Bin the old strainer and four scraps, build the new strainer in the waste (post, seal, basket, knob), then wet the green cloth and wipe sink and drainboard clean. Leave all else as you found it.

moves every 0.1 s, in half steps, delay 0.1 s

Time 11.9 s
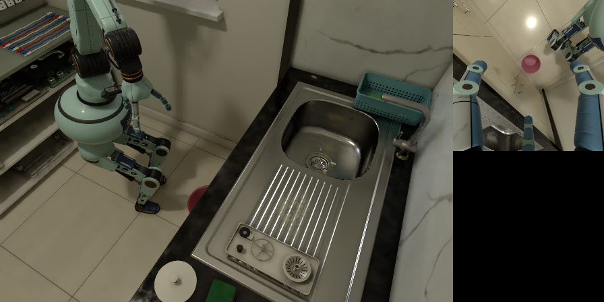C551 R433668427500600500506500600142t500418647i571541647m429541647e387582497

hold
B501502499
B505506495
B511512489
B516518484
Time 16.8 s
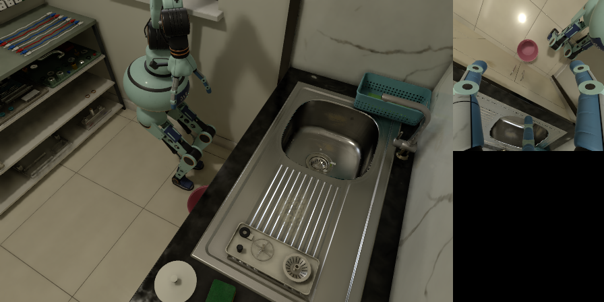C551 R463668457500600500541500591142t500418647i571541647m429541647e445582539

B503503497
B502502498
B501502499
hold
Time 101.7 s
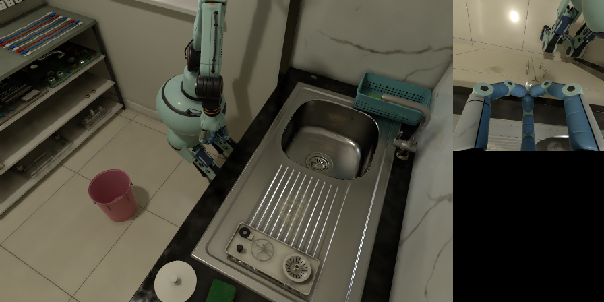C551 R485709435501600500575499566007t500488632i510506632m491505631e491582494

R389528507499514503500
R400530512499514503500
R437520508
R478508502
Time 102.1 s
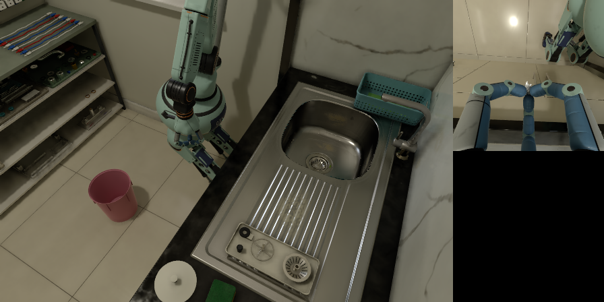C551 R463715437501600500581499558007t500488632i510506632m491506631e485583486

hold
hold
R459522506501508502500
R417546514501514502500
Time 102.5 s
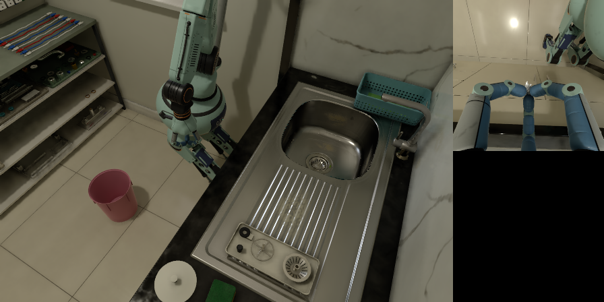C551 R461716437500600500582500558007t500488632i510506632m491506631e484584485

R407556517500516500500
R411558519498516501500
R411558519501516502500m500499500
R431546514502512503500
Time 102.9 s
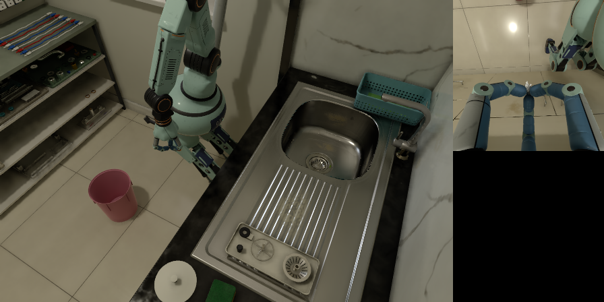C551 R441728441501600500588500547007t500488632i510506632m491506631e472588472

R466522507
R491504501m502499499
R500500500
hold
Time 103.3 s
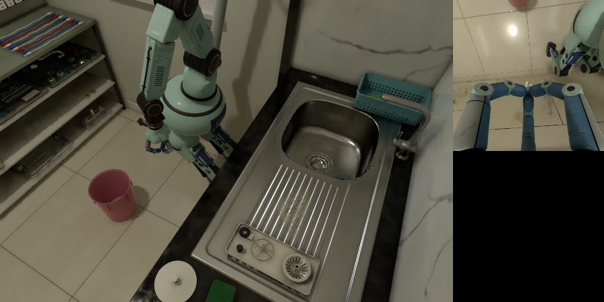C551 R434732442499600500590500544007t500488632i510506632m491505631e464592467

Rt500502499i498497498m501500499
Rt500501500i499499500m500500499
Rt500499500i501501500m499501500
Rt500496500i503502500m497502500
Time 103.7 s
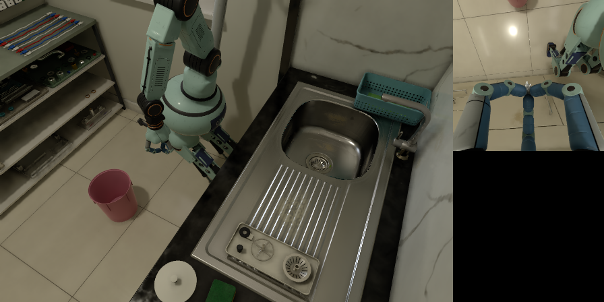C551 R434733442499600501590501544007t500488632i510506632m491505631e465592466

Rt500494500i505503500m495503500
Rt500491500i509505500m491505501
hold
Rt500496500m494503501
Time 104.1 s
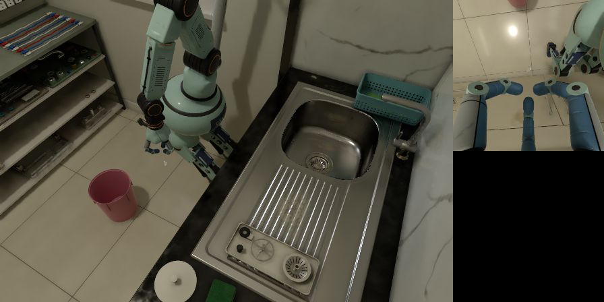C551 R434733442499600501590501544022t500480632i516509632m485509631e465592466

Rt500498501
hold
hold
hold
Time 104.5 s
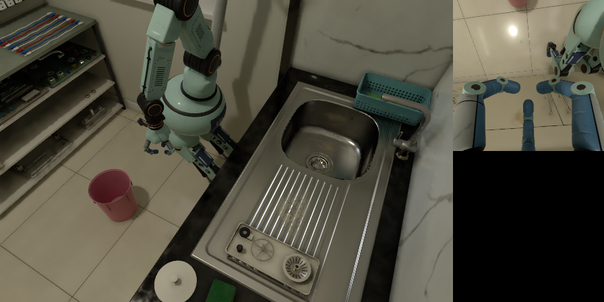C551 R434733442499600501590501544030t500477633i520511632m480511632e465592466

hold
hold
hold
hold
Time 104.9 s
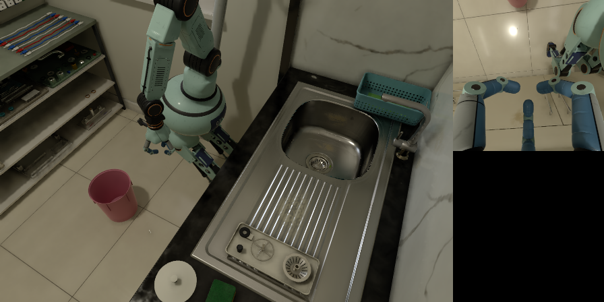C551 R434733442499600501590501544030t500477633i520511632m480511632e465592466

hold
hold
R500516496502508503500
R499534491504514510500
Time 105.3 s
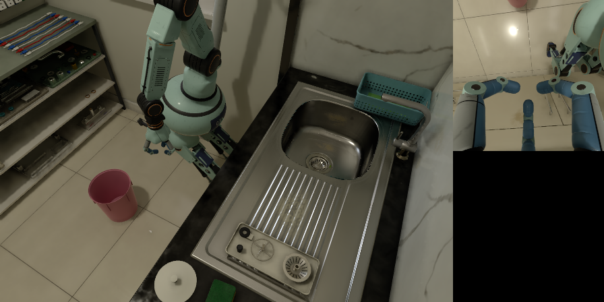C551 R434733442499600501590501543030t500477633i520511632m480511632e465592466

R497550488504520514500
R496562486506528517500
R495568484506530517500
R497570483504528518500
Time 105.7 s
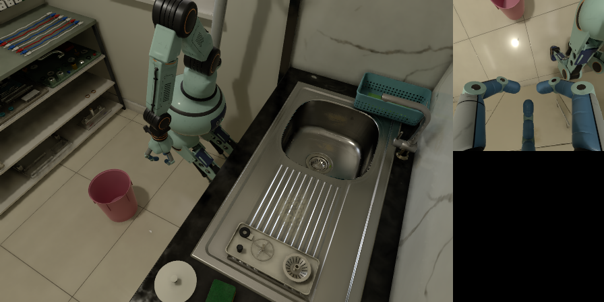C551 R433745440488599506596510527030t500477633i520511632m480511632e464600456

R498568482504528518500
R501570483504530518500
R498570482504530518500
R497570483504530518500
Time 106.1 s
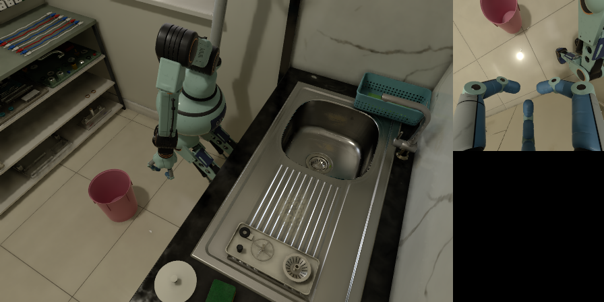C551 R432761436477596514597522507030t500477633i520511632m480511632e465614441

R497568483504530518500
R498564485504528518500
R497554488505522516500
R498536492504514510500
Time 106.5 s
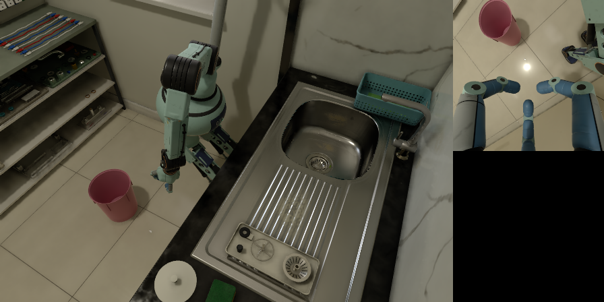C551 R431776433468592524593535487030t500477633i520511632m480511632e468632430

R498518497500508504500
hold
hold
R500500500
R498500501500502500500t500499500i501501500m499501500
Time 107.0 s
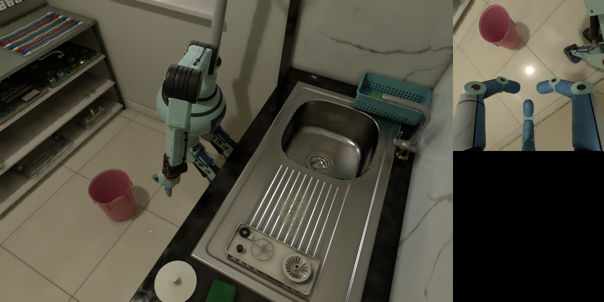C551 R431779432467591526591538483030t500477633i520511632m480511632e468638428

R491502501497508499500
R480504503494516499500
R469506507492524498500
R462508511490532499500
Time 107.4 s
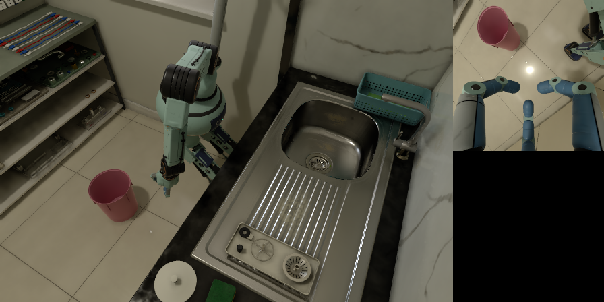C551 R429779433469591527590537476032t500476633i520512632m479512632e466638428

R457508514490534499500
R457506514489534497500
R458506512487534498500
R459508509487534498500
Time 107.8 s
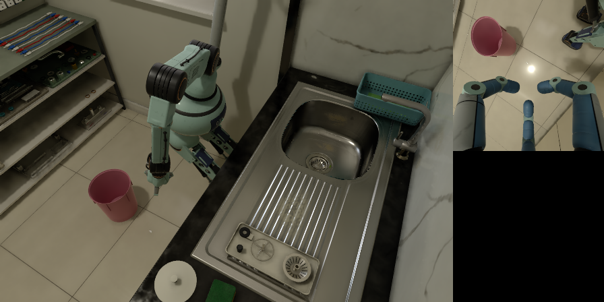C551 R420781436477594526581533452032t500476633i521512632m479512632e454638430

R460508511489534497500
R460508511490534499500
R460508511490534499500
R458508512487534498500
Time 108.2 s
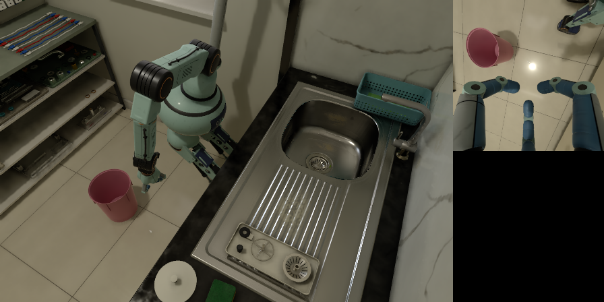C551 R411783438485596523566527430032t500476633i521512632m479512632e443639433

R459508513487534498500
R459508513489534497500
R459506513490534499500
R459506513490534499500
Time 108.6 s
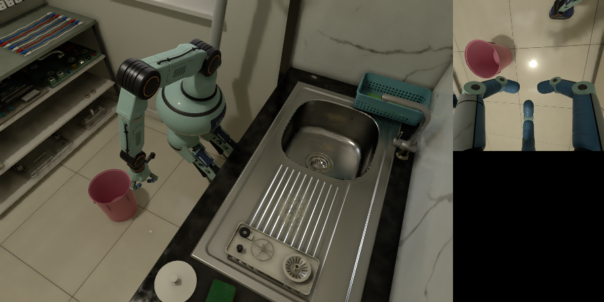C551 R402785440492598518545519413032t500476633i521512632m479512632e431640438

R459508513487534498500
R459508513487534498500
R459508513489534497500
R459508513489534497500
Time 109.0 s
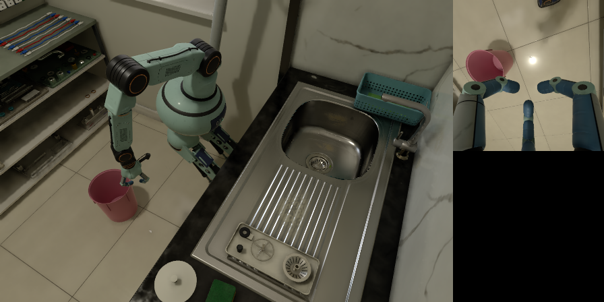C551 R393787443497599511520511403032t500476633i521512632m479512632e421642444

R459508513488534500500
R462508511490532499500
R471508511492526498500
R481506507493518500500
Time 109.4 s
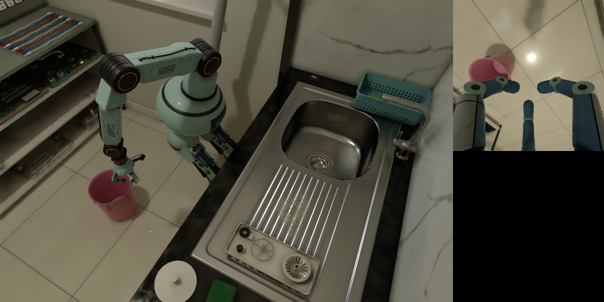C551 R384788446500600503495503400032t500476633i521512632m479512632e412644450

R490502504
R496500500500502500500
hold
R500500500
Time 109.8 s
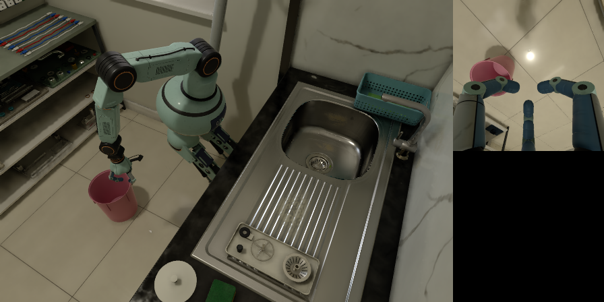C551 R382789446501600500486500401032t500476633i521512632m479512632e410645452

hold
R502500499
hold
R502500499 B500500499
R503500498 B500500497
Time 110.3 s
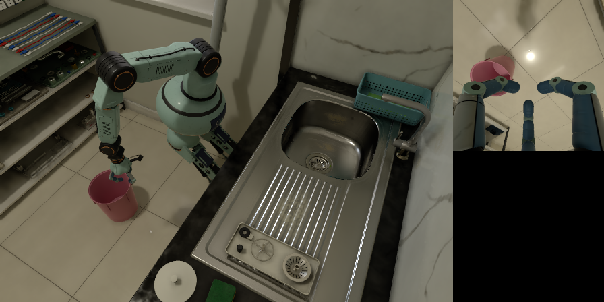C551 R382789446501600500486500401032t500476633i521512632m479512632e410645452

R502500496500498500500 B500500497
R502500496 B500499497
R504500495500498500500 B500499497
R506500494 B500499496
